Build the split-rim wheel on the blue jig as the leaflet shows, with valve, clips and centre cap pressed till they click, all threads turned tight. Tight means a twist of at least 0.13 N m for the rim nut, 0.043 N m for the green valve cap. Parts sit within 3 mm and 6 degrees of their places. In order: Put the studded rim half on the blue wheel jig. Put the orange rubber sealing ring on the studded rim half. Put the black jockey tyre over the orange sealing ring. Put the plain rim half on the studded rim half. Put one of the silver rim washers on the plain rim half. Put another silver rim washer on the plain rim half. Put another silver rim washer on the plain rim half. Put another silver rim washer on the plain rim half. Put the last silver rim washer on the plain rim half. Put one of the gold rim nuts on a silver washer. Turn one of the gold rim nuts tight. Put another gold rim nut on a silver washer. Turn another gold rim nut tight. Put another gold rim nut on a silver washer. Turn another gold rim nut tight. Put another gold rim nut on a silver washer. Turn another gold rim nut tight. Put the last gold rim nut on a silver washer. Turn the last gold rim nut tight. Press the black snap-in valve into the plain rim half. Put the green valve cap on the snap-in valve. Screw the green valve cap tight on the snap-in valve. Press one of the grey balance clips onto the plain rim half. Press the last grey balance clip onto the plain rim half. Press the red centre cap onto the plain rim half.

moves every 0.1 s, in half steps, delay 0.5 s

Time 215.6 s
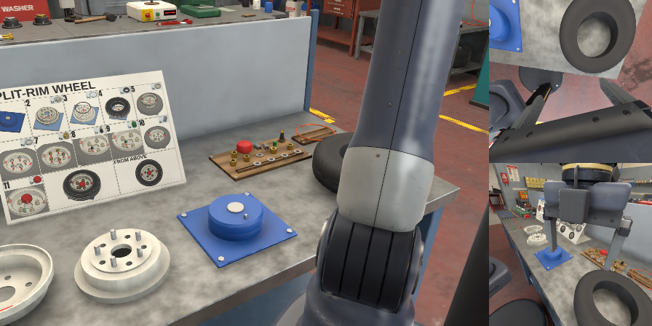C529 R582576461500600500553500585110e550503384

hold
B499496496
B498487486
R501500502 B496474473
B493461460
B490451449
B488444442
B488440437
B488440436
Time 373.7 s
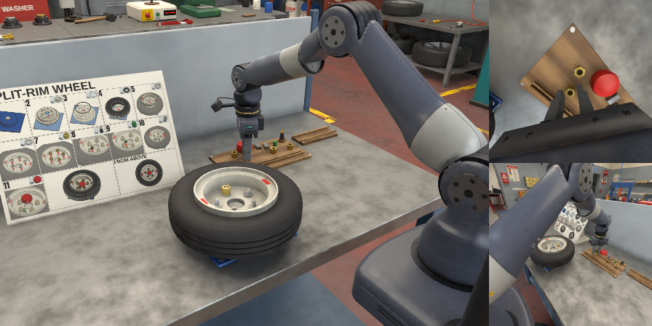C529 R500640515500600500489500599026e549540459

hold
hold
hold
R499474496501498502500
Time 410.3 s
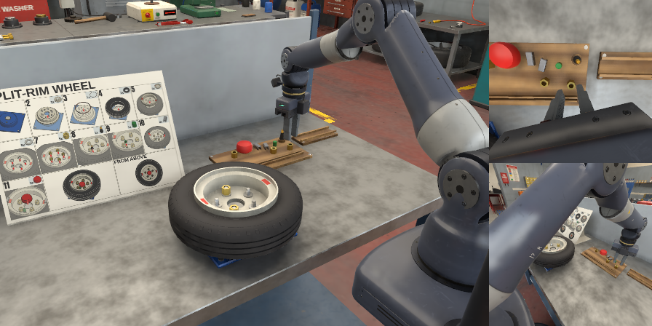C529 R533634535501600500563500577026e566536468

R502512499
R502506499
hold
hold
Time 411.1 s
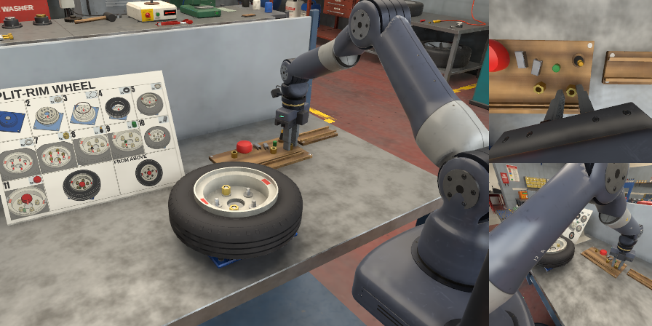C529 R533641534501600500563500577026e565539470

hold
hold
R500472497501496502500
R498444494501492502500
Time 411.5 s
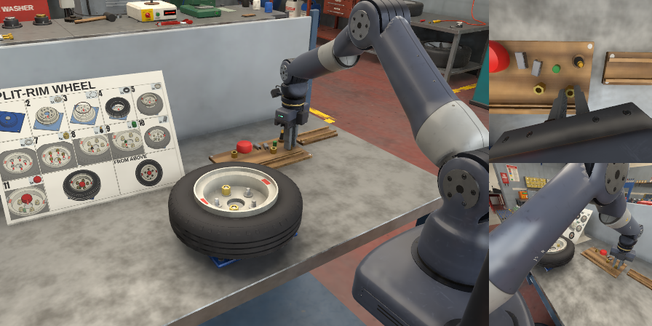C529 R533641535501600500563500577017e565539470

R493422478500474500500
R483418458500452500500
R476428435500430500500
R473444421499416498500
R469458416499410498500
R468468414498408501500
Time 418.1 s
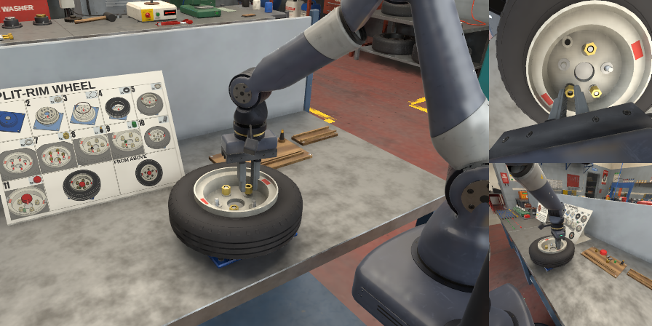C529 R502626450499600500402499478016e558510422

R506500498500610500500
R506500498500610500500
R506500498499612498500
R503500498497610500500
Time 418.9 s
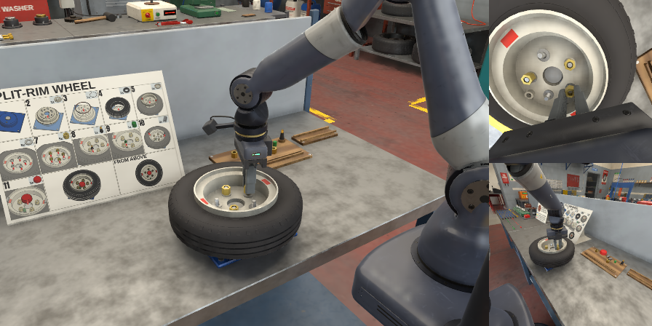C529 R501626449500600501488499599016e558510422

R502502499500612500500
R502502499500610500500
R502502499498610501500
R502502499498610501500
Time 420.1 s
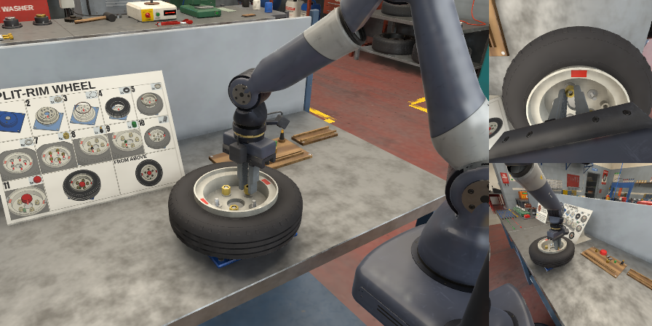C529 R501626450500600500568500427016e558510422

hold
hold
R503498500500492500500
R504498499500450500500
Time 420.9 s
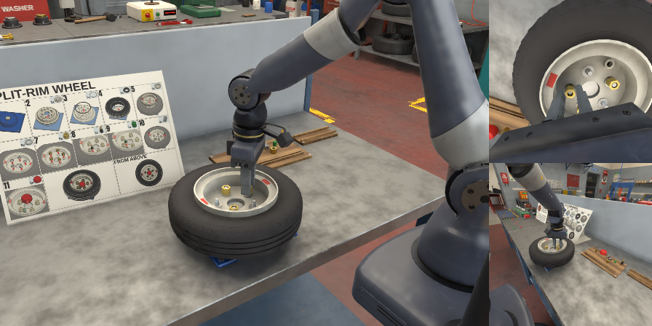C529 R502626450500600500476500403023e557510422

R501498502500382500500
R503498500500382500500
R503500500500380500500
R503500500500380500500
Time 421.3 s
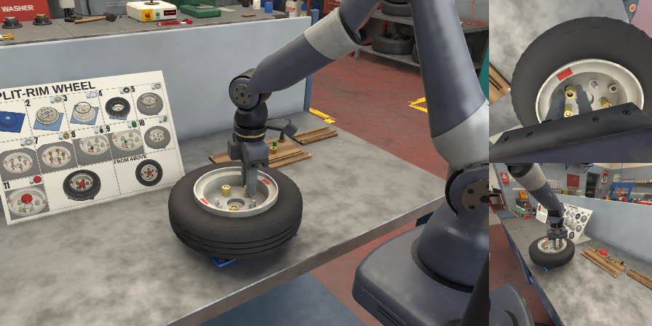C529 R502626450500600500542500409023e558510422

R503500500500380500500
R503498500500382500500
R503498500500380500500
R503498500500382500500
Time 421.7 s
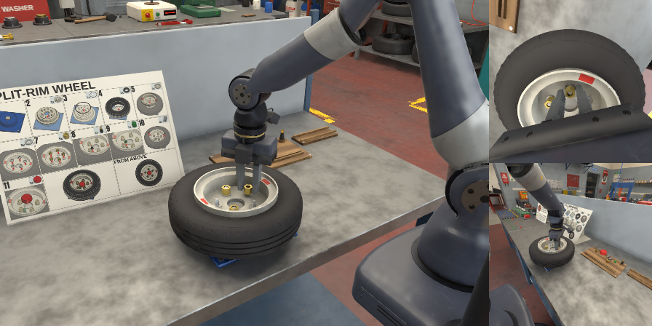C529 R501626450500600500597500476023e558510422

R502498499500382500500
R503498500500382500500
R503498500500382500500
R503498500500380500500
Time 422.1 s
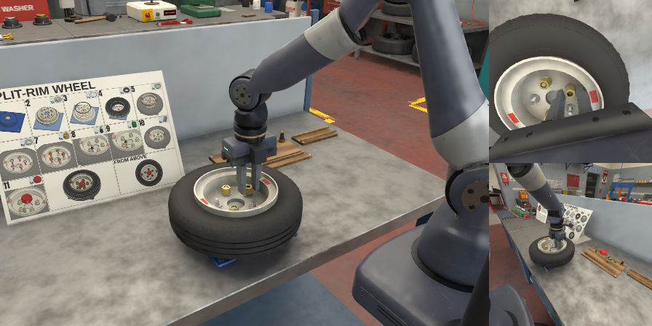C529 R501626450500600500579500561023e558510422

R501498502500380500500
R501498502500380500500
R502500499500382500500
R502500499500382500500
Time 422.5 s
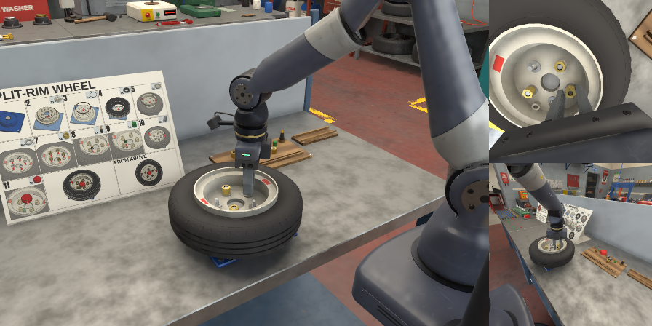C529 R501626449500600500502500600023e558510422

R503500500500380500500
R503498500501380502500
R503498500501390502488
R502498499500430500500
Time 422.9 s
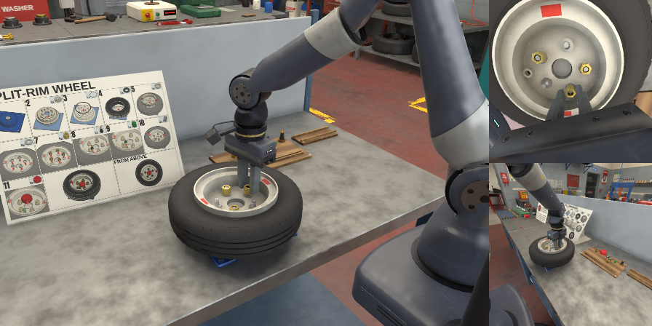C529 R502626449500600500416500554023e558510422

hold
R504500499500496500500
hold
R503500500500500500493
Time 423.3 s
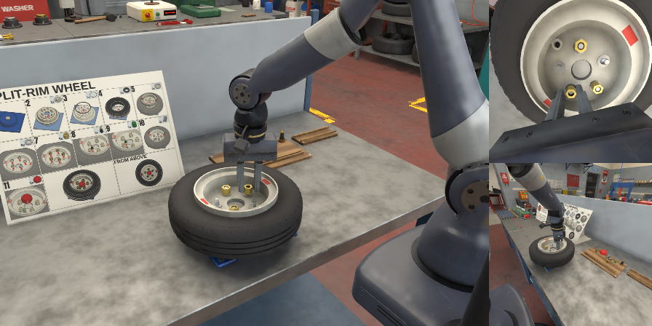C529 R502626449500600500402500480022e558510422

hold
hold
R504500499500552500500
R504498499500602500500
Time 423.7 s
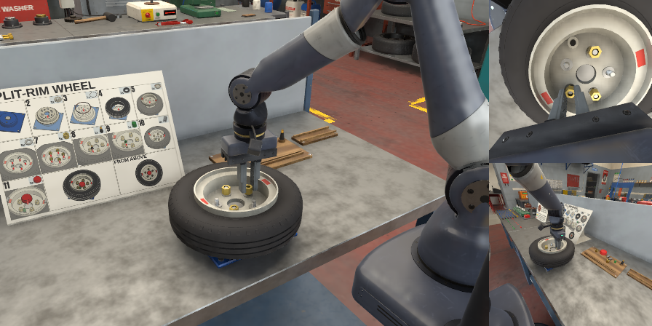C529 R502626449500600500409500459017e558510422

R504498499500618500500
R504498499500618500500
R504498499500618500500
R504500499498620501500
R504500499498620501500
R504498499499620498500
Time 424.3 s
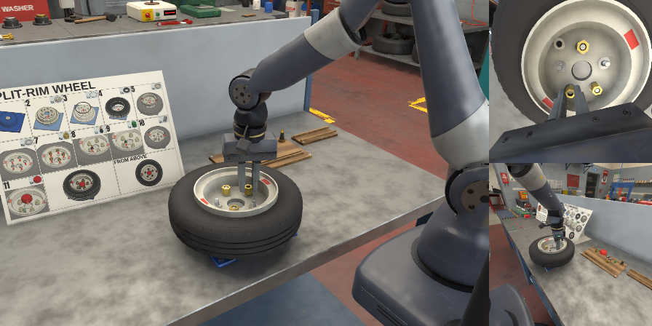C529 R502626449499600500400499495016e558510422

R504498499499620498500
R504498502500620500500
R503498500500620500500
R503498500500620500500
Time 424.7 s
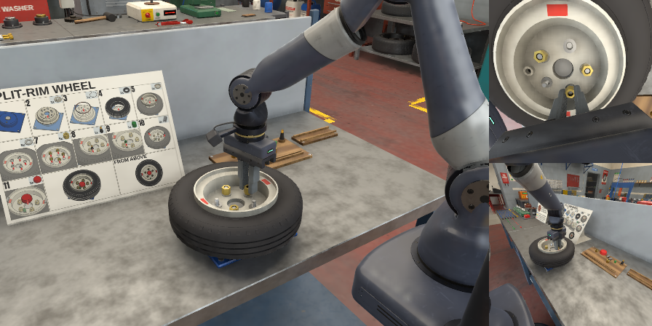C529 R501626449499600501434499575016e558510422

R503498500500618500500
R503498500498618501500
R503498500498618501500
R504498499500618500500
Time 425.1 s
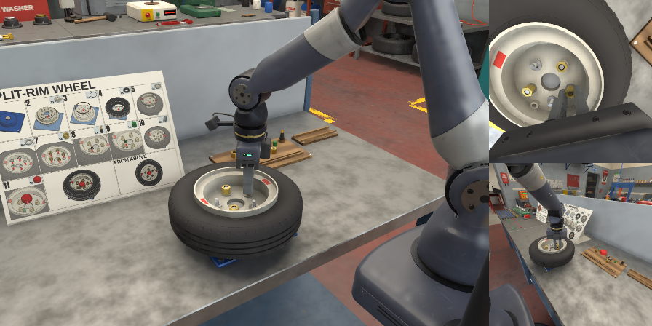C529 R501626449500600501528499596016e558510422

R503498500500620500500
R503500500500618500500
R504500499500620500500
R504500499500618500500
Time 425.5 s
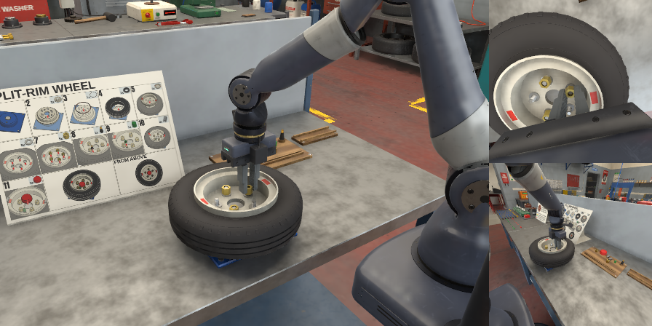C529 R501626450500600500588500547016e558510422

R504500499500620500500
R504500499500620500500
R504498499500618500500
R504498499500612500514
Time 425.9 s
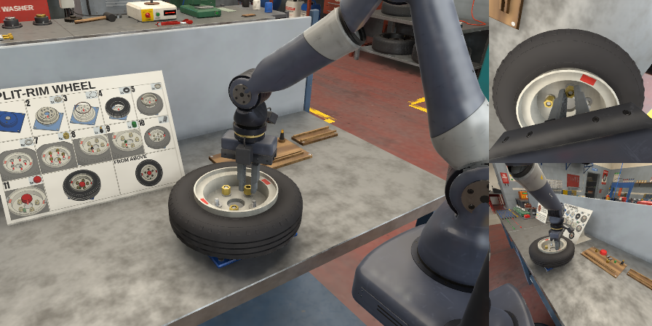C529 R501626450500600500592500461016e558510422

R504498499500570500507
R503498500500524500500
hold
R502500499500492500500
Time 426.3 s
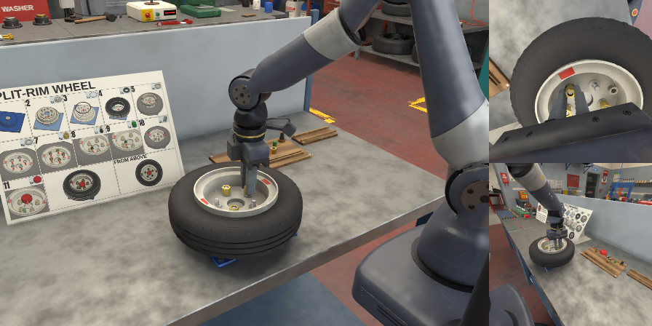C529 R502626450500600500527500404016e558510422

R502500499500450500500
R503498500500404500500
R503498500500384500500
R502498499498380501500
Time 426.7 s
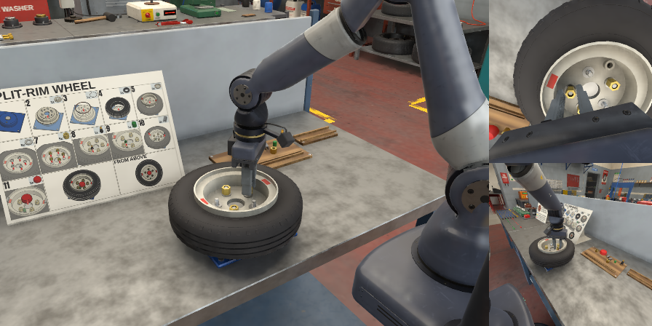C529 R502626450500600500473500404023e558510422

R502500499498382501500
R503500500500382500500
R503500500500382500500
R503498500500380500500
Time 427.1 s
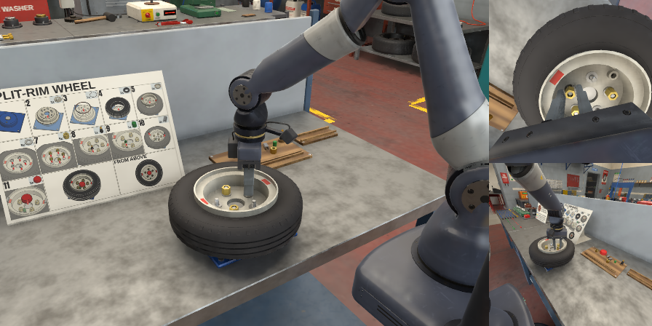C529 R502626450500600500521500402023e558510422

R503498500500380500500
R502498499500380500500
R502498499500382500500
R501498502498382501500
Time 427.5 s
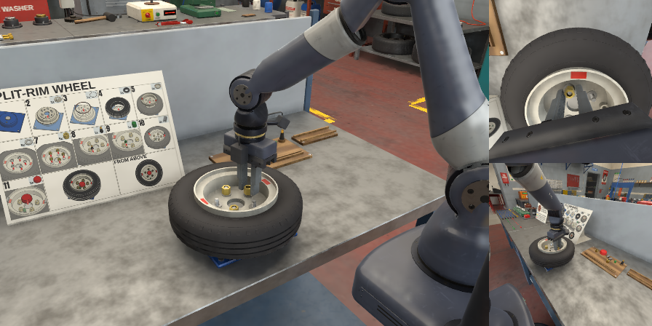C529 R502626450500600500584500445023e558510422

R501500502498380501500
R501500502500380500500
R501500502501380502500
R503500500501380502500
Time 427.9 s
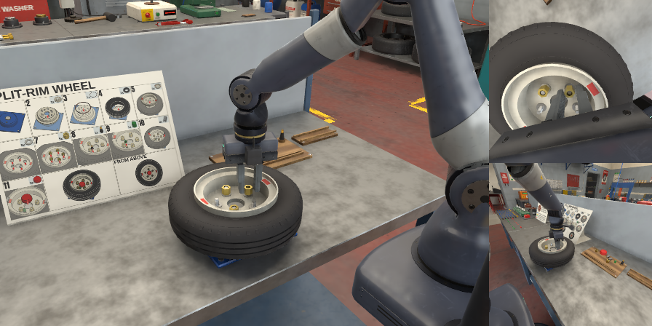C529 R501626449501600500595499532023e558510422

R503500500500380500500
R502498499500382500500
R502498499500382500500
R503498500500382500500
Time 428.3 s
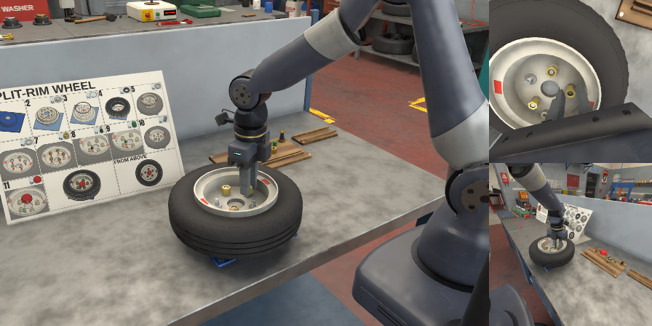C529 R501626449500600500534500594023e557510422

R503498500500380500500
R503498500501382502500
R502498499501382502500
R502498499500390500488
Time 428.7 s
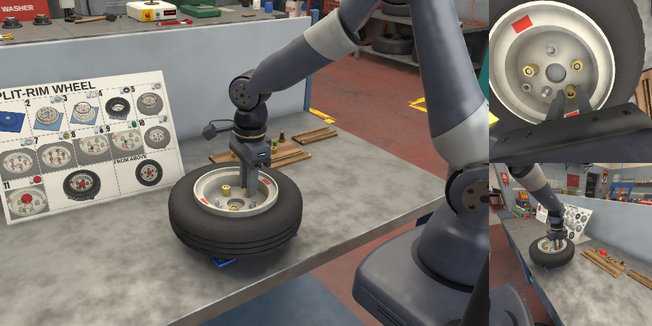C529 R501626449500600500439500579023e557510422

R500500500500430500500
R501500502500474500500
hold
hold
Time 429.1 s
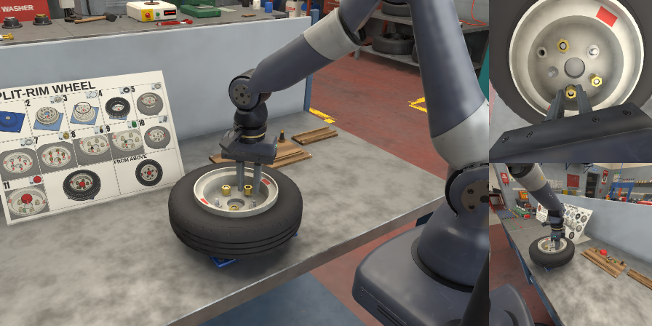C529 R502626449500600500401500512023e558510422

hold
hold
R502498499500500500493
hold
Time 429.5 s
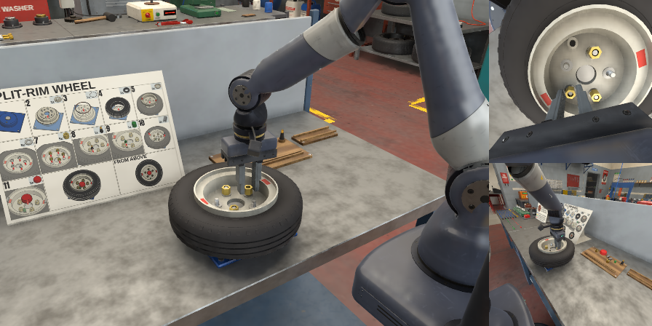C529 R502626449500600500409500459019e557511422

hold
R503498500500550500500
R503498500500600500500
R504498499500620500500
R504498499500620500500
R504498499500620500500
R504498499500618500500
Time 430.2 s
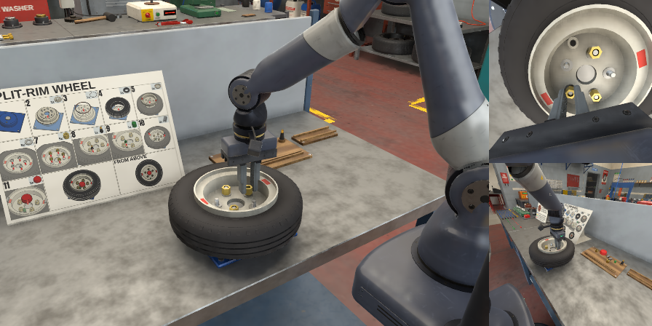C529 R502626449500600500409500460016e557511422

R504498499500618500500
R506498501500620500500
R506498501500618500500
R506498501500618500500
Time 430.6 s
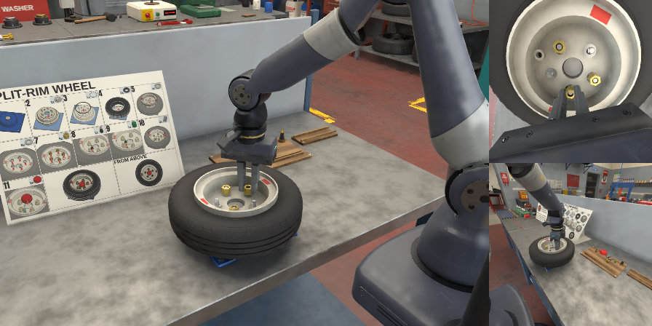C529 R501626449500600500408500540016e557510422

R506498501499620498500
R506500501499620498500
R504500499500620500500
R504500499500620500500
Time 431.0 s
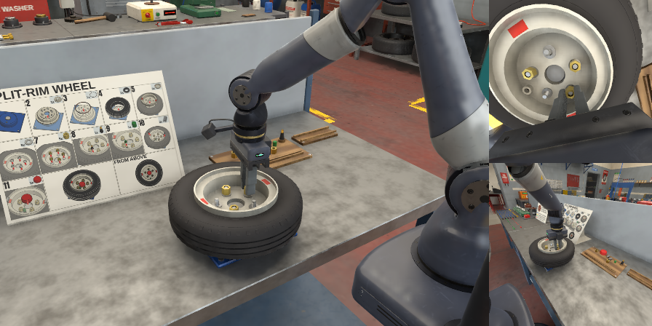C529 R501626449500600500473499596016e557510422

R504498499500618500500
R504498499500618500500
R504498499500618500500
R504498499500618500500
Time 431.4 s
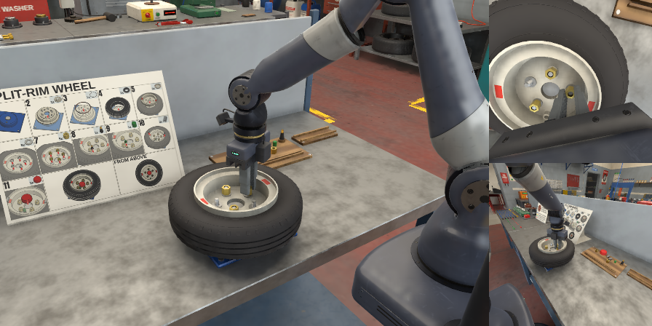C529 R501627450500600500559500581016e557511422

R504498499500618500500
R504498499500620500500
R504498499500620500500
R504498499500620500500
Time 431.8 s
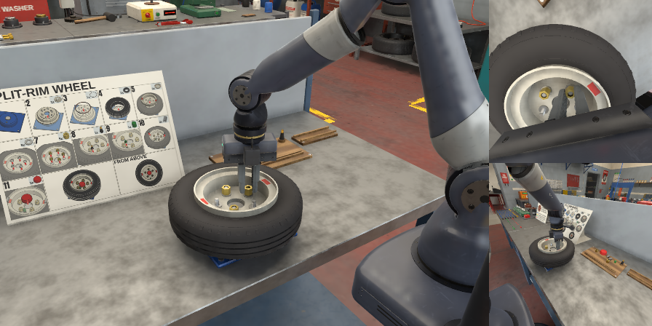C529 R501627450500600500600500504016e557511422

R504498499500620500500
R504498499500610500514
R504498499500570500507
hold
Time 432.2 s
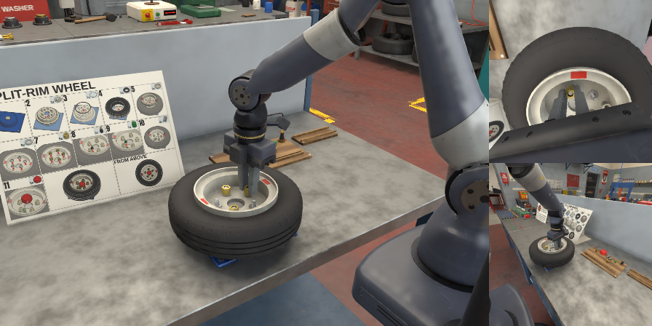C529 R502627450500600500557500418016e557511422

R503498500500504500500
R503500500500492500500
R501500502500450500500
R501500502500404500500
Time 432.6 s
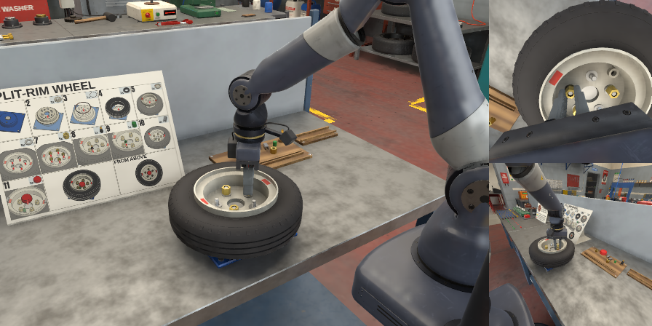C529 R502627450500600500484500401020e557511422

R500498500498384501500
R502498499498382501500
R503498500500382500500
R503500500501380502500
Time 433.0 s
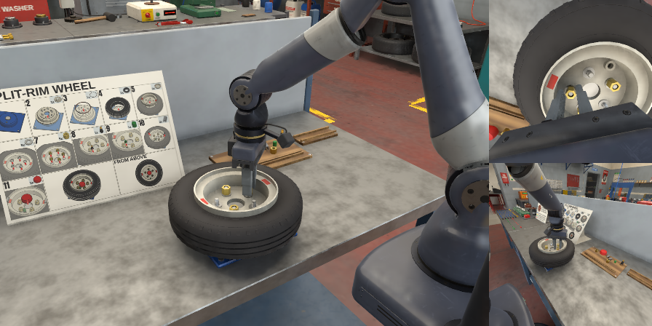C529 R502627450500600500476500403023e557510422

R500500500500380500500
R502498499500380500500
R502498499500382500500
R503498500500382500500
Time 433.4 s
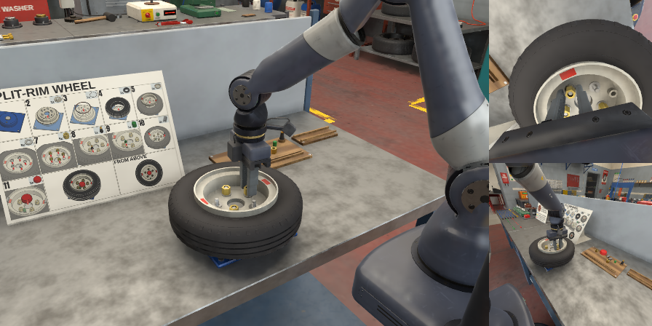C529 R502627450500600499552499414023e557511422

R503498500500380500500
R503498500500382500500
R502498499500380500500
R502500499500380500500
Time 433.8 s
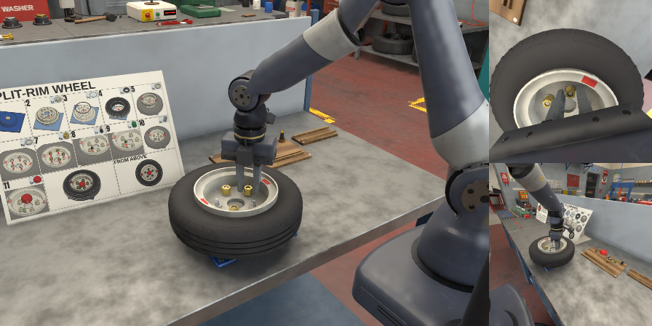C529 R501627450500600500599500488023e557511422

R503500500500382500500
R503500500500380500500
R503498500500380500500
R503498500500382500500
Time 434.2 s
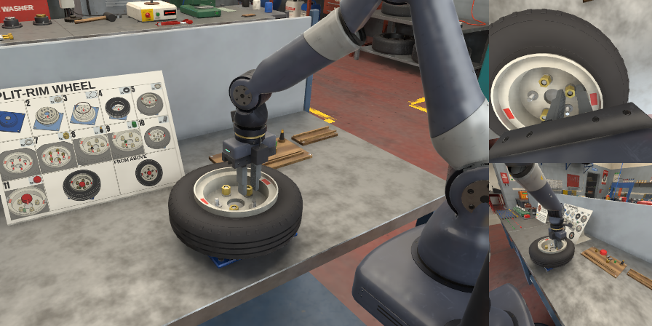C529 R501627450500600500572500570023e557510422

R503498500500380500500
R500500500500380500500
R500500500500382500500
R502498499500382500500
